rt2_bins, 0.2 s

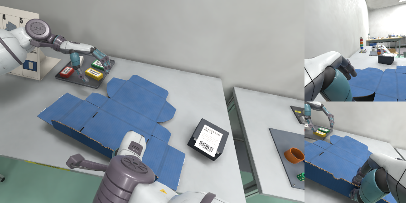R 623 -80 93, -2 27 -96, 100 6 0, 0, tips 21 47 153, 30 65 154, 6 66 153. L 857 218 125, -10 -59 -80, -70 61 -36, 76, tips 22 -9 153, 30 -105 154, 6 -107 155. Base. Camera 454 -207 599, 63 23 -74, 46 -88 13

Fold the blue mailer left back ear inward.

0 128 128 128 128 128 128 255 128 128 128 128 128 128 128 128 128 133 122 125 117 146 143 109 128 125 128 128 130 128 128 131 128 128 128 128
